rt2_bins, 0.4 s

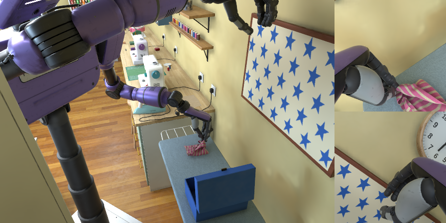R 789 508 1717, 37 37 -85, 60 60 53, 31, tips 26 54 218, 37 110 219, 7 110 219, -22 111 213, -48 114 191. L 525 648 930, 21 -15 -97, -82 -57 -9, 0, tips 24 -78 215, 39 -91 221, 7 -88 219, -22 -88 213, -49 -92 191. Camera 1003 -496 1944, -47 70 -54, 85 52 -6

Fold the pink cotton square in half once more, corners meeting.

0 128 128 128 128 128 128 208 128 128 128 128 128 128 128 128 128 128 128 128 128 128 128 119 112 130 147 127 82 255 128 128 128 128 128 128 128 128 128 128 128 128 128 128 128
